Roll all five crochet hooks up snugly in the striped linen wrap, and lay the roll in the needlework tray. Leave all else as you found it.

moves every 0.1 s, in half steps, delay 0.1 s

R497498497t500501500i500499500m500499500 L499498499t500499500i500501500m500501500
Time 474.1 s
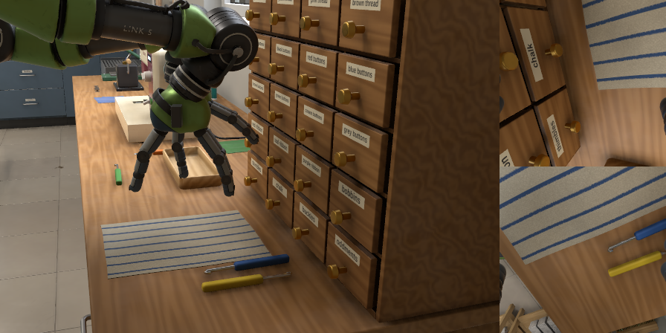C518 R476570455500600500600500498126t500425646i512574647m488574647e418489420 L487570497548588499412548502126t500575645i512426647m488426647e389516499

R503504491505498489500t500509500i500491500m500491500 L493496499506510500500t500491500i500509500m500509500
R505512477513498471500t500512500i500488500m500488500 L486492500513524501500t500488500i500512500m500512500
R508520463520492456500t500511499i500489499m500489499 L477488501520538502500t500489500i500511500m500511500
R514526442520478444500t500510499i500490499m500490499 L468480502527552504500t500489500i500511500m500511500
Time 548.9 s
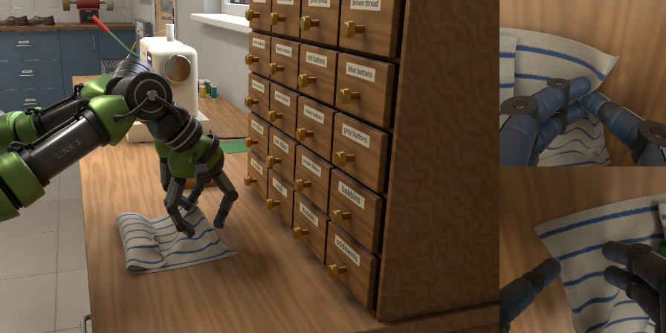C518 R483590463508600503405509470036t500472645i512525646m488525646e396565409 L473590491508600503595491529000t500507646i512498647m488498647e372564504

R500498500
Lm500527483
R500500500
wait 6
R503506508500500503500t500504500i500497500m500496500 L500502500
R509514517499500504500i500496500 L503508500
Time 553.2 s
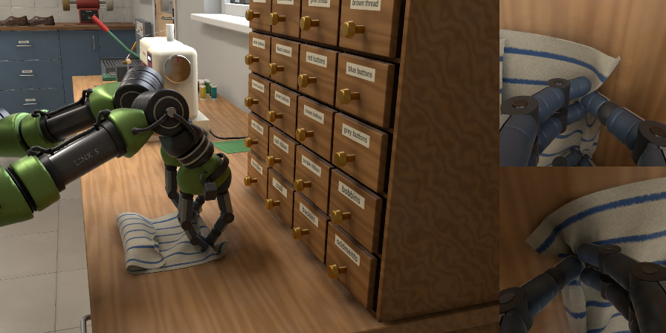C518 R483598467500600500405500470000t500490646i512504648m488504648e399565411 L474594491505600502595495530000t500507646i512498647m488498647e373564503

R487454476504500487500t500535476i500473482m500474483 L487476496503500494500
R491474486t500534477i500474483 L492486500
Ri500475484
hold
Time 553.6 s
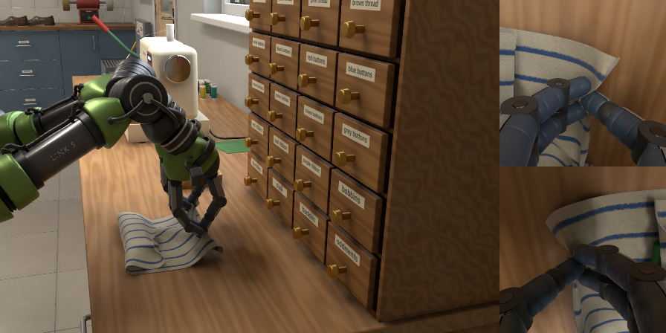C518 R480591463508600503405509470000t500492645i512501646m488502646e394565408 L473590490508600502595491529000t500507646i512498647m488498647e372564503

hold
hold
hold
hold
hold
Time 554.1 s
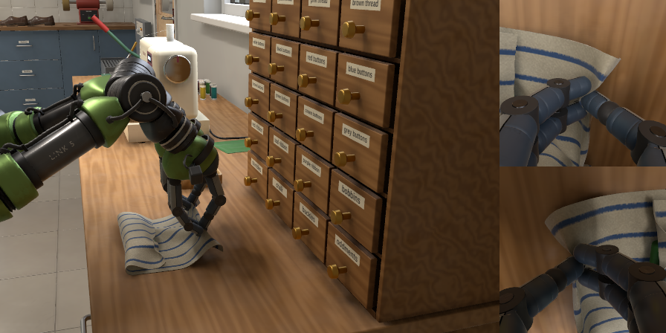C518 R480590463508600503405509470000t500492645i512501646m488502646e394565407 L473590490508600502595491529000t500507646i512498647m488498647e372564503

hold
hold
hold
hold
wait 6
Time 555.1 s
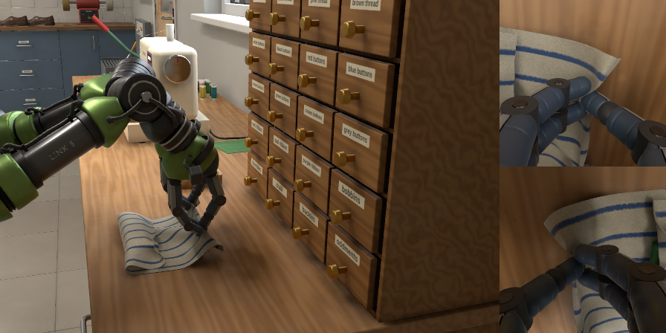C518 R480591463508600503405509470000t500492645i512501646m488502646e394565407 L473590490508600502595491529000t500507646i512498647m488498647e372564503

hold
hold
hold
hold
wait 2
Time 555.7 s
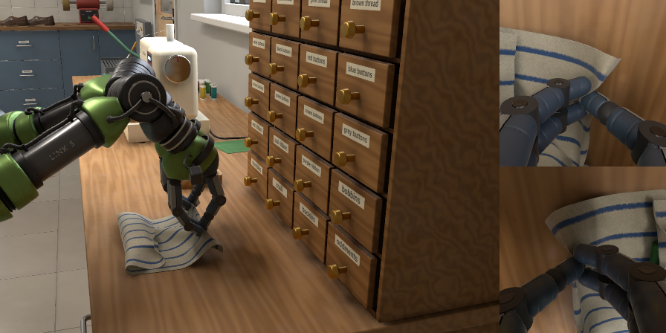C518 R480591463508600503405509470000t500492645i512501646m488502646e394565407 L473590490508600502595491529000t500507646i512498647m488498647e372564503

hold
hold
hold
hold
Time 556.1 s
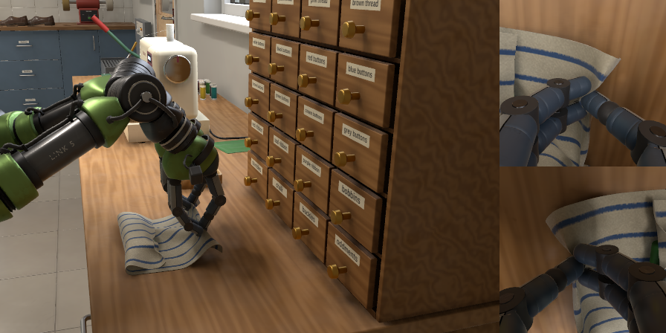C518 R480591463508600503405509470000t500492645i512501646m488502646e394565407 L473590490508600502595491529000t500507646i512498647m488498647e372564503

hold
hold
hold
hold
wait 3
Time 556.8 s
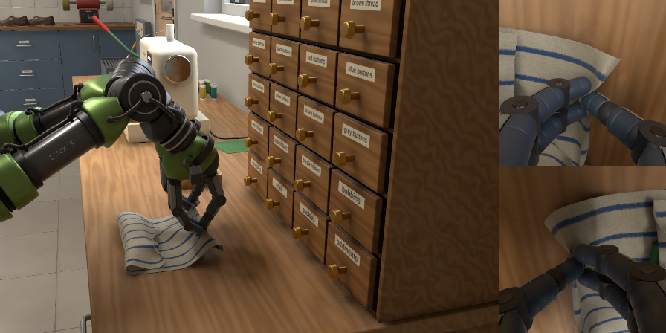C518 R480591463508600503405509470000t500492645i512501646m488502646e394565407 L473590490508600502595491529000t500507646i512498647m488498647e372564503

hold
hold
hold
hold
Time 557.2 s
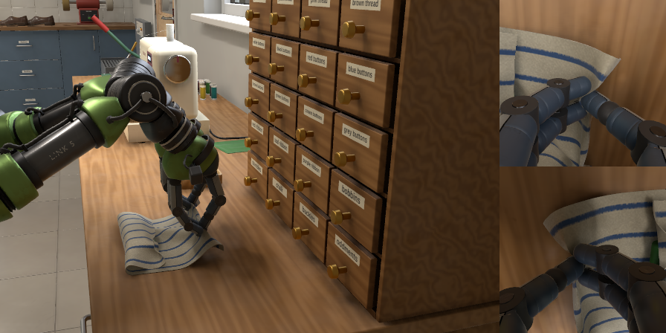C518 R480591463508600503405509470000t500492645i512501646m488502646e394565407 L473590490508600502595491529000t500507646i512498647m488498647e372564503

hold
hold
hold
hold
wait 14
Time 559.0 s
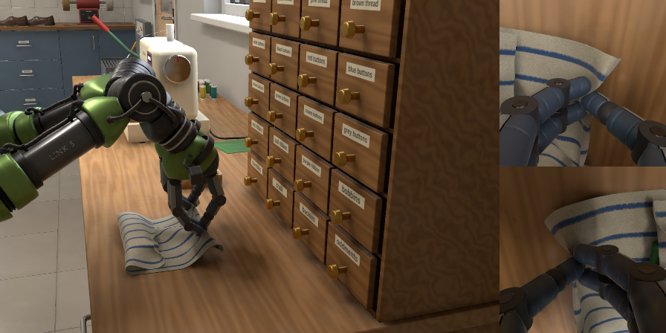C518 R480591463508600503405509470000t500492645i512501646m488502646e394565407 L473590490508600502595491529000t500507646i512498647m488498647e372564503

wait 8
R473468491501500490500 L473470494503500491500
R446440484504502482500 L444442483507500481500
R416432475506502473500 L413434473508500474500
R399446470508502472500 L394448469511498471500
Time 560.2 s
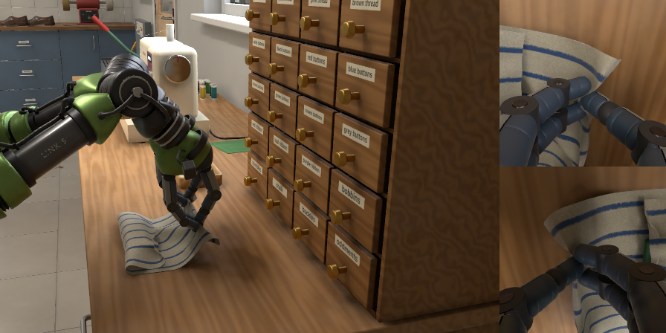C518 R477587462512599504405513470000t500492645i512501646m488502646e390566405 L470587489512599503595487529000t500507646i512498647m488498647e368564504

R393474467509500467500 L389474469510498469500
R396498467512500464500 L393498470512498464500
R403522469513500460500 L402522473513500460500
R410540470513500457500 L410540476513500457500
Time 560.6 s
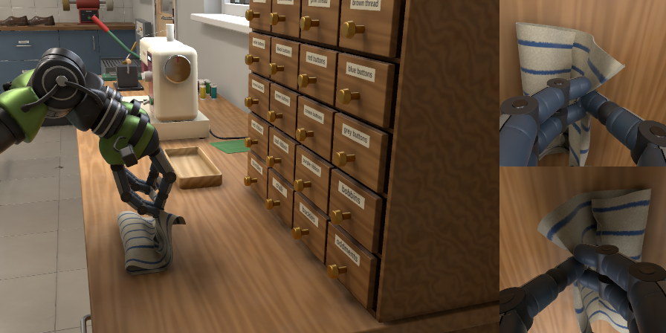C518 R461581458530595509409532472000t500493645i512501646m488502646e374564388 L453580484530595510591469529000t500507645i512498647m488498647e350566510

R426552477513500454500 L425554481514500456500
R443560482513498454500 L442560486513502454500
R461560488513496457500 L460562490513502457500
R476558494512496464500t500532479 L476562494512502464500
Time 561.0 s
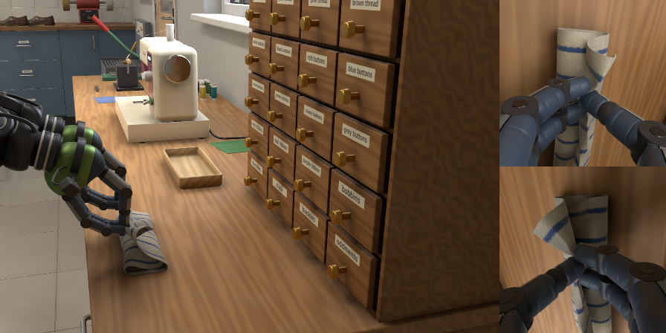C518 R449588453553584515420555476000t500493645i512501646m488503646e369555363 L441588480552584517580445526000t500507645i512498647m488498647e336562525

R489548497509498473500 L489552497508502474500
R497536500507500481500 L496538502505502483500
R500522500503500489500m500474485 L500522503503500489500
L500512503
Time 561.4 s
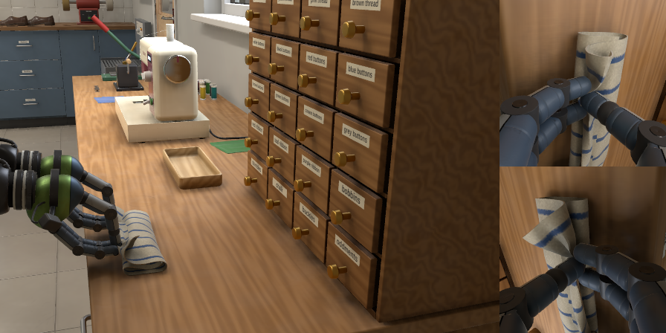C518 R446596453566572521431569479000t500493645i512501646m488503646e374552356 L438596479566573520569431521000t500507645i512498647m488498647e336561531

hold
L499502501500500500500
hold
hold
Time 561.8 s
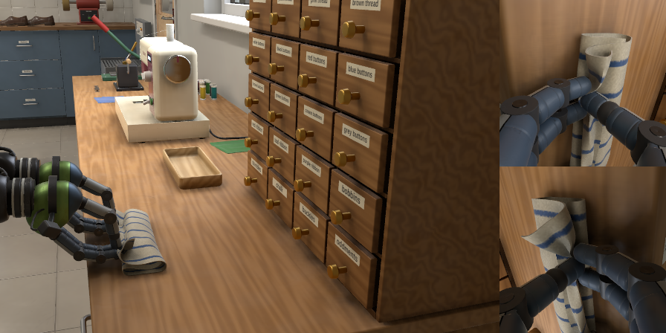C518 R446597453568571521433571479000t500493645i512501646m488503646e375552356 L438597479568571521567429521000t500507645i512498647m488498647e336561531

hold
hold
hold
hold
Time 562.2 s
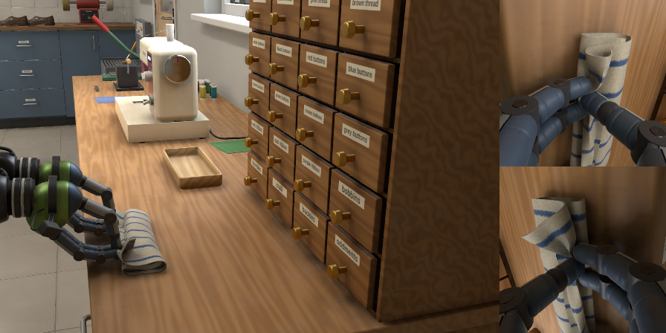C518 R446597453568571521433571479000t500493645i512501646m488503646e375552356 L438597479568571521568429521000t500507645i512498647m488498647e336561531

hold
hold
hold
R494500497t500529481i500478486m500477486 L494500500t500470480i500525484m500525485
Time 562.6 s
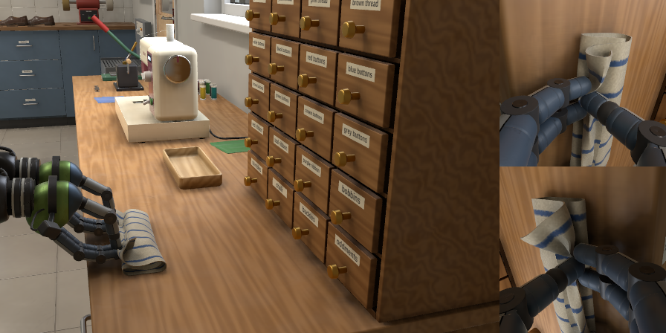C518 R446597453568571521433571479000t500493645i512501646m488503646e375552356 L438597479568571521568429521000t500507645i512498647m488498647e336561531

R490500496t500515491i500491494m500490494 L490500499t500484490i500510492m500510493
R494500497496502510500t500496499i500510499m500508499 L494500500497500509500t500504498i500491498m500492498
R501500499495502520500t500487501i500517500m500516501 L500500503495500520500t500513501i500484500m500484500
R499496499491502530500t500485502i500517501m500517501 L499496501491498533500t500516502i500483501m500483501
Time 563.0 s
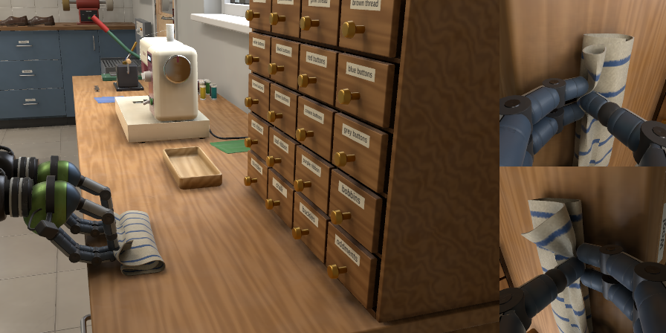C518 R445597452566573520431569478000t500492644i512506646m488506645e375552355 L437597479566572520569431521000t500508643i512494646m488494645e336561532

R490492496488500539500t500489502m500511501 L490492499488500539500t500511502i500488501m500488501
R480492492487498543500t500496500i500504500m500504500 L480492495487500543500t500504500i500496500m500496500
R476496488487498546500 L472498495486500544500
R474504489486500547500t500501500i500499500 L472506495486500547500t500499500
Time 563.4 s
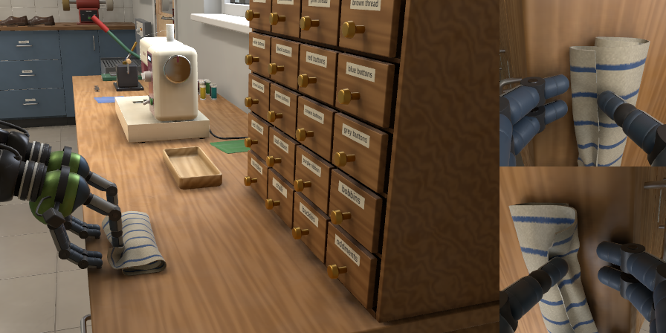C518 R443597451549586515418551475024t500479645i512520647m488520646e370553359 L435597479548586515582449526024t500521646i512480647m488480646e335561529

R476510494486500547500m500499500 L474512495486500547500
R479512496486500547500 L480510495486500547500
R482510496486498547500 L483508495484500546500
R483504498487498546500 L483504495486502547500
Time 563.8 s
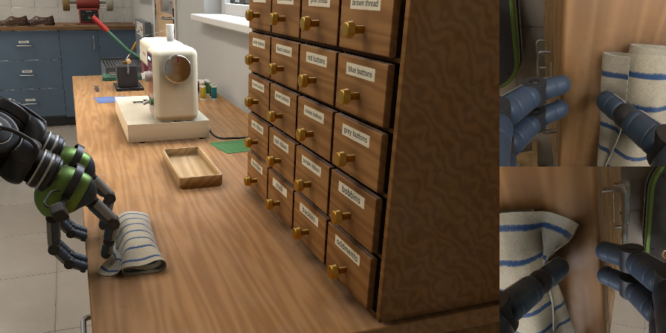C518 R439599450524597507407525472022t500480646i512519647m488519646e367556365 L431599478523597508592475529022t500520646i512482646m488481646e336562524

R483498498488498544500 L483500495487502543500
R486490498491500533500 L486490495491502530500
R491480497 L491480497495500517500
R497462500 L499462499
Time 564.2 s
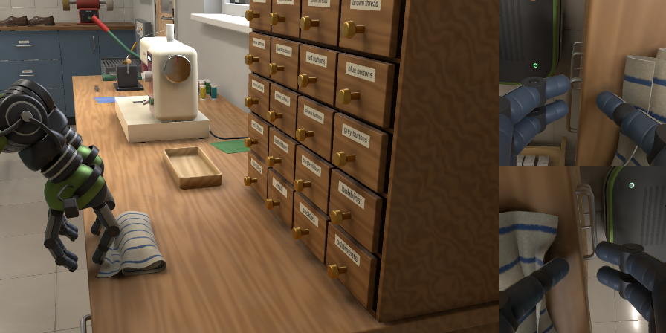C518 R436598449501600500404501471022t500480646i512519647m488519646e367560377 L428598477501600500596499529022t500520646i512481646m488481646e340564517

R507444504 L509444503
R534434510 L534434510
R556434517 L556432517
R551452516 L550452517
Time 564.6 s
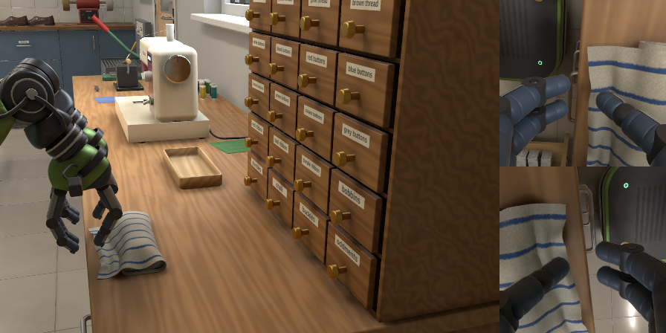C518 R439590450500600500404500471022t500480646i512519647m488519646e369561380 L430590478500600500595500530022t500520646i512481646m488481646e344565514

hold
L510490504
R500496500
hold
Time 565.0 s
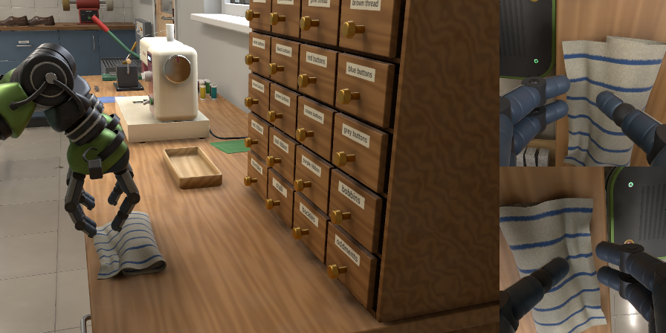C518 R444585451500600500404500471022t500480646i512519647m488519646e374564388 L436586479500600500595500530022t500520646i512481646m488481646e350565510

hold
R516498504t500492500i500508500m500509500 L495498520500496500500t500506500i500494500m500494500
R533498506t500483500i500517500m500517500 L490494543500492500500
R553498509t500477500i500523500m500523500 L485490571500484500500
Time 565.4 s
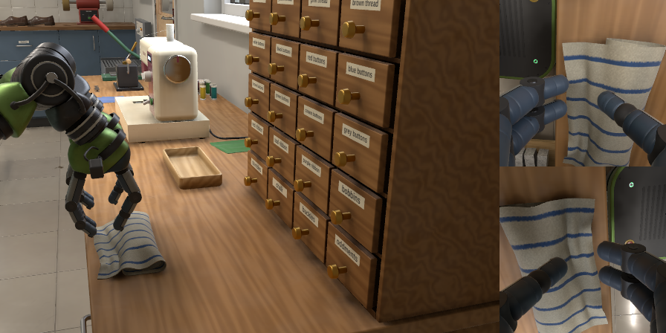C518 R445585452500600500404500471030t500476646i512523647m488523647e374564389 L436585481500600500595500531027t500523646i512479647m488478646e349565510

R563496510t500483500i500517500m500517500 L481486592500478500500
R561496511 L476482618500468500500
R551496510 L471478635501462499500
R533498506 L469476647501456499500
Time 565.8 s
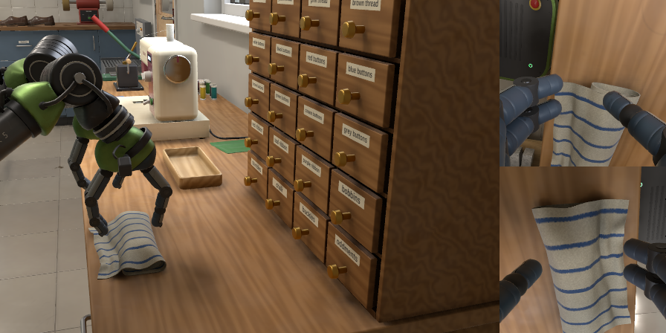C518 R455585453499600500404499471069t500456646i512542647m488542647e379565396 L433583497500600499590501544034t500526646i512475647m488475646e344565511

R516498501 L466476652503452500500
L466476655503450500500
L467476656503450500500
R499498499500498500500 L467476656501450501500
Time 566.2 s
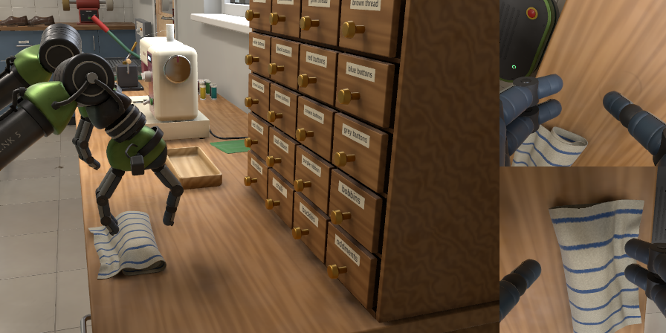C518 R459585454500600500404500471070t500456646i512542647m488543647e382565398 L428579522500600499575500566034t500526646i512475647m488475646e338564508

L469476658501452501500
L467474659503454500500
L466476658504456501500
L466476655504460501500
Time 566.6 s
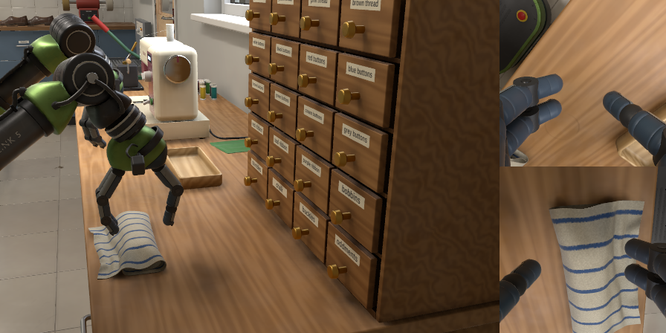C518 R459585454500600500405500470070t500456646i512542647m488543647e382565398 L422575552500600499552501585034t500526646i512475647m488475646e348565505

L467476651503464503500
L470478637501470501500
L475480620501476501500
L480484594503482500500
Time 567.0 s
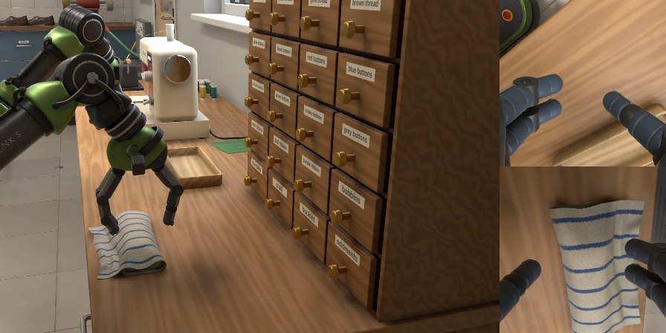C518 R459585454500600500405500470070t500456646i512542647m488543647e382565398 L417572575500600499535501594034t500526646i512475647m488475646e359565512

L485486571503488500500
R499500499 L490490543
hold
hold
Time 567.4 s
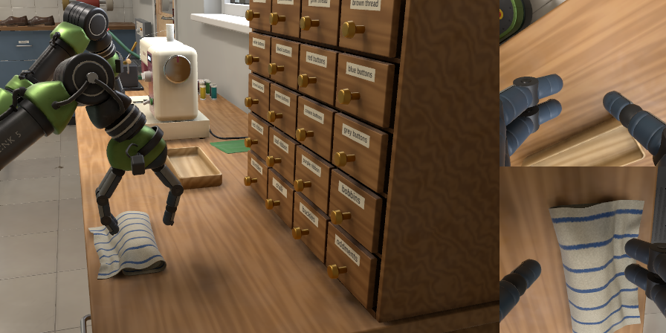C518 R459585454500600500405500470070t500456646i512542647m488543647e382565398 L415570584500600499530501595034t500526646i512475647m488475646e362565517

L499498501
hold
hold
B500504500
B501516499
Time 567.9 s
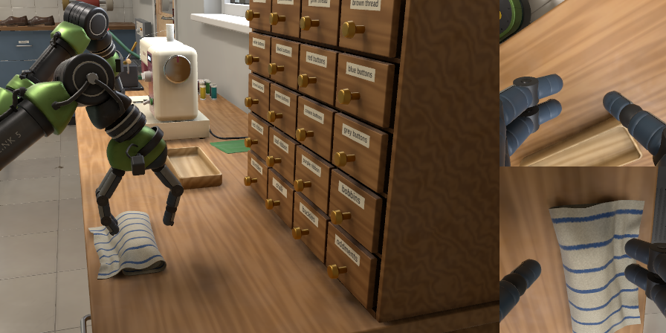C518 R459585454500600500405500470070t500456646i512542647m488543647e382565398 L415570584500600500530500595034t500526646i512475647m488475646e362565517

B502531499
B502538499
R495498511499500499500 B502534499
R497498503 B501521500
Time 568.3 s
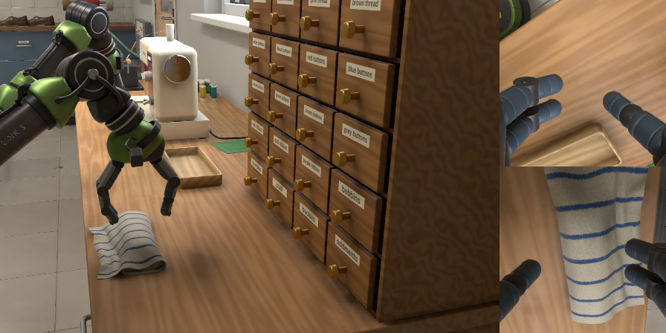C518 R455585467500600500405500470070t500456646i512542647m488543647e379565409 L412570597500600500531500595034t500526646i512475647m488475646e360565527

hold
R502500483
hold
hold
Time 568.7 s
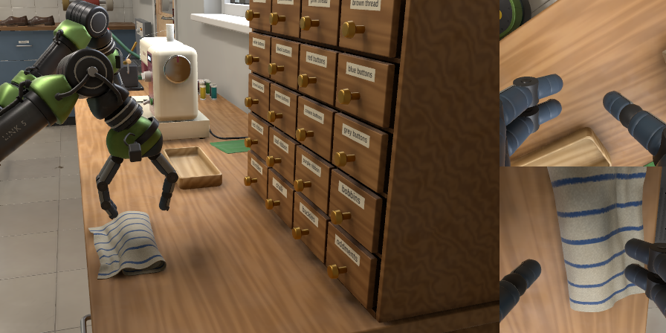C518 R455585469500600500405500470070t500456646i512542647m488543647e378565414 L411569599500600500531500595034t500526646i512475647m488475646e358565533

hold
hold
hold
hold
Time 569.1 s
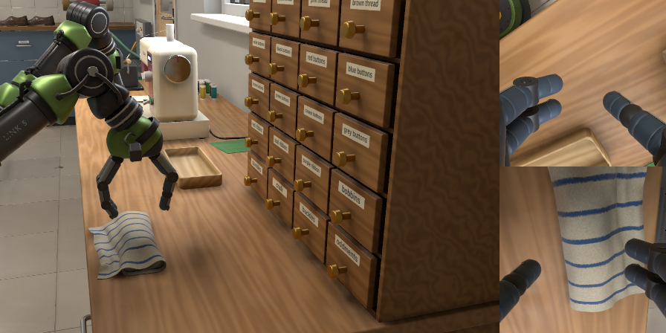C518 R454585470500600500405500470070t500456646i512542647m488543647e378565414 L411570601500600500531500595034t500526646i512475647m488475646e358565533

hold
R500518497
R501538499
R503560500
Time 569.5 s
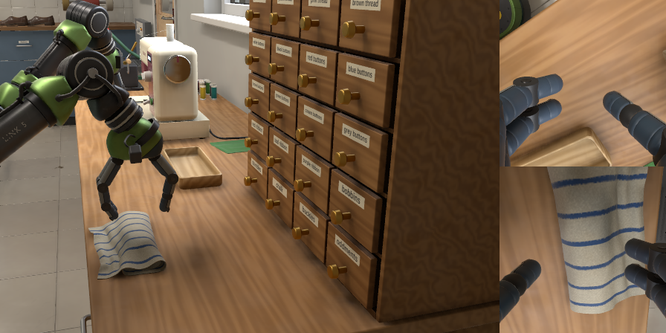C518 R455586470500600500405500470070t500456646i512542647m488543647e378565414 L411570600500600500531500595034t500526646i512475647m488475646e358565532

R501568499
R500564497
R499550499
R499530499
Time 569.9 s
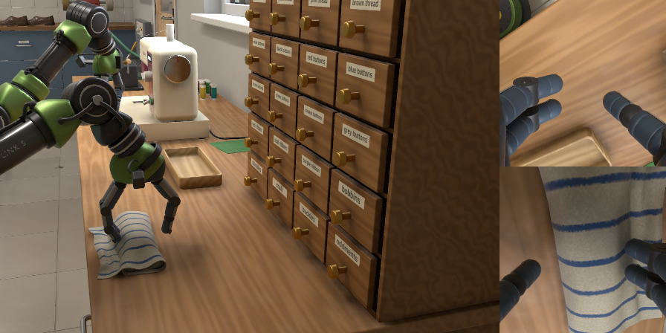C518 R455597470500600500405500470070t500456646i512542647m488543647e375565412 L411570600500600500531500595034t500526646i512475647m488475646e358565532

hold
hold
hold
hold
R499500499t500508500i500492500m500492500
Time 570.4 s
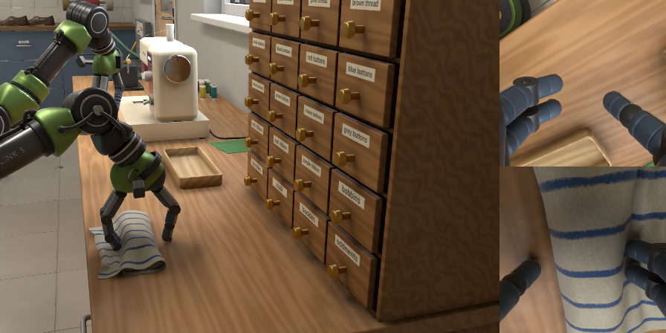C518 R455599470500600500405500470070t500456646i512542647m488543647e374565411 L411570600500600500531500595034t500526646i512475647m488475646e358565532

R499502499t500512500i500488500m500488500
Rt500512500i500488500m500488500
R496502499t500512500i500488500m500488500
R494502497t500503499i500497499m500498499
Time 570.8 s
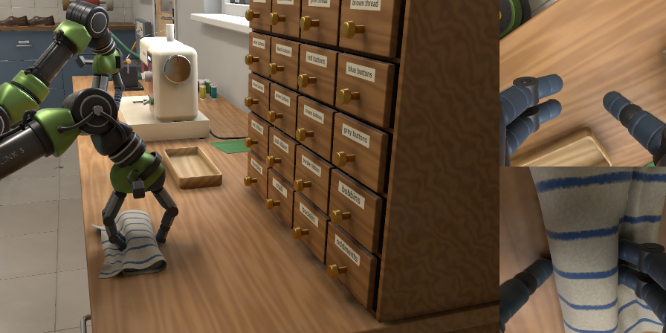C518 R455600470500600500405500470045t500469646i512531647m488531647e374565411 L411570600500600500531500595034t500526646i512475647m488475646e358565532

R494502497t500508498i500493499m500494499
R494502497t500512497i500490498m500491498
R493500496t500512497m500490498
R493500496
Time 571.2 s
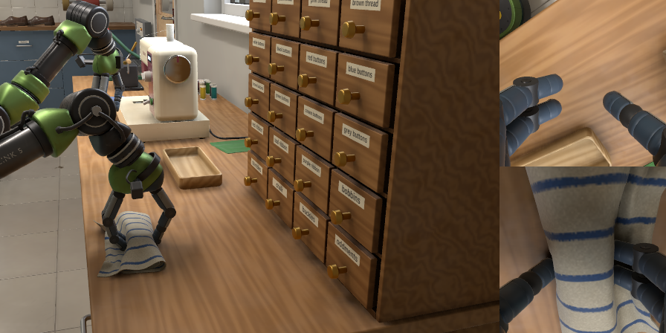C518 R454600469500600500405500470040t500472645i512529646m488529646e374565410 L411570600500600500531500595034t500526646i512475647m488475646e358565532

R493500496
Rt500510498m500492499
hold
Ri500491498
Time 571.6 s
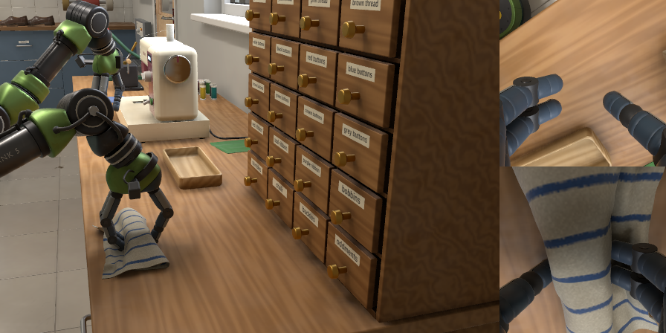C518 R453600469500600500405500470039t500472645i512528646m488528646e373565410 L411570600500600500531500595034t500526646i512475647m488475646e358565532

R499500499
R499490499
R499476499t500511497
R500456500
